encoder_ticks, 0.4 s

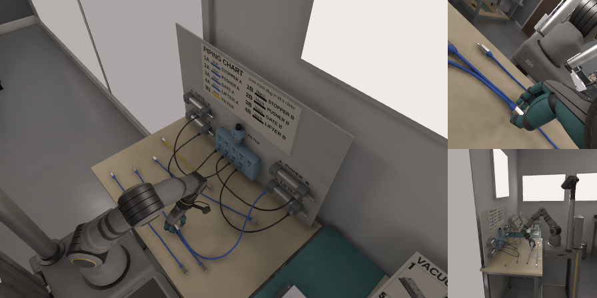R joints 43 38 47 117 -21 73 -156, 320 -15 20, 4 -1 -100, -99 11 -4, 20, tips 12 23 104, 18 56 105, 3 56 106. Torso joints 568. Base. Camera 106 -515 1058, 43 49 -75, 76 -65 1
2543,2476,2578,3378,1812,2884,275,20,12,23,104,18,56,105,3,56,106,568,0,0,2048

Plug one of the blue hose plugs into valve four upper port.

2524,2502,2567,3332,1803,2904,276,21,12,23,104,18,56,106,3,56,106,568,0,0,2048
